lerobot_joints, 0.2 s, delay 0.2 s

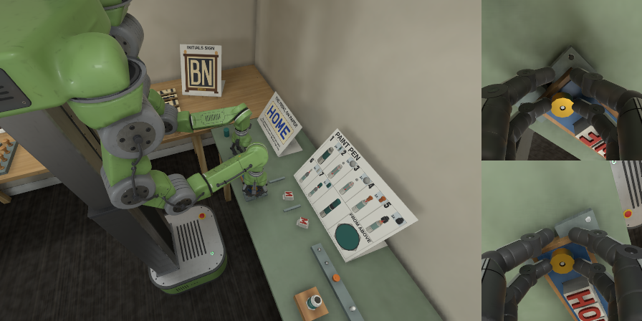R joints -15 -21 39 75 144 112 3, 403 -110 39, 1 1 -100, -91 42 0, 13, tips 18 -15 147, 18 15 146, -18 19 147, -18 -18 147. L joints -14 -8 20 84 141 117 -74, 426 112 38, 1 -1 -100, 67 -75 1, 13, tips 18 15 147, 18 -14 147, -18 -18 146, -18 19 147. Torso joints 782. Base. Camera 177 -598 920, 20 59 -78, 94 -34 -1
{"right_j1.pos": -14.7, "right_j2.pos": -21.0, "right_j3.pos": 39.0, "right_j4.pos": 74.6, "right_j5.pos": 143.7, "right_j6.pos": 112.4, "right_j7.pos": 2.6, "right_grip.pos": 11, "right_thumb_x.pos": 18.1, "right_thumb_y.pos": -14.6, "right_thumb_z.pos": 146.7, "right_index_x.pos": 18.4, "right_index_y.pos": 14.6, "right_index_z.pos": 146.2, "right_middle_x.pos": -18.4, "right_middle_y.pos": 18.7, "right_middle_z.pos": 147.0, "right_ring_x.pos": -18.4, "right_ring_y.pos": -17.9, "right_ring_z.pos": 146.7, "left_j1.pos": -13.6, "left_j2.pos": -8.1, "left_j3.pos": 20.0, "left_j4.pos": 83.9, "left_j5.pos": 141.4, "left_j6.pos": 116.9, "left_j7.pos": -73.8, "left_grip.pos": 11, "left_thumb_x.pos": 18.1, "left_thumb_y.pos": 14.9, "left_thumb_z.pos": 147.0, "left_index_x.pos": 18.4, "left_index_y.pos": -14.4, "left_index_z.pos": 146.6, "left_middle_x.pos": -18.4, "left_middle_y.pos": -17.6, "left_middle_z.pos": 146.4, "left_ring_x.pos": -18.4, "left_ring_y.pos": 18.6, "left_ring_z.pos": 146.9, "t1.pos": 782.2, "forward.pos": 0.0, "left.pos": 0.0, "turn_left.pos": 0.0}

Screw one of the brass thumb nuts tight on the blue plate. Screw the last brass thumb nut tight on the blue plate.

{"right_j1.pos": -15.0, "right_j2.pos": -21.6, "right_j3.pos": 39.9, "right_j4.pos": 75.0, "right_j5.pos": 142.4, "right_j6.pos": 114.0, "right_j7.pos": 2.3, "right_grip.pos": 17, "right_thumb_x.pos": 18.1, "right_thumb_y.pos": -18.6, "right_thumb_z.pos": 146.7, "right_index_x.pos": 18.4, "right_index_y.pos": 18.6, "right_index_z.pos": 147.2, "right_middle_x.pos": -18.4, "right_middle_y.pos": 18.4, "right_middle_z.pos": 146.0, "right_ring_x.pos": -18.4, "right_ring_y.pos": -18.5, "right_ring_z.pos": 146.8, "left_j1.pos": -14.0, "left_j2.pos": -8.7, "left_j3.pos": 20.3, "left_j4.pos": 84.3, "left_j5.pos": 140.8, "left_j6.pos": 117.2, "left_j7.pos": -74.3, "left_grip.pos": 16, "left_thumb_x.pos": 18.1, "left_thumb_y.pos": 17.9, "left_thumb_z.pos": 147.0, "left_index_x.pos": 18.4, "left_index_y.pos": -18.4, "left_index_z.pos": 146.6, "left_middle_x.pos": -18.4, "left_middle_y.pos": -18.4, "left_middle_z.pos": 146.4, "left_ring_x.pos": -18.4, "left_ring_y.pos": 17.6, "left_ring_z.pos": 146.9, "t1.pos": 781.8, "forward.pos": -0.1, "left.pos": -0.1, "turn_left.pos": 0.0}
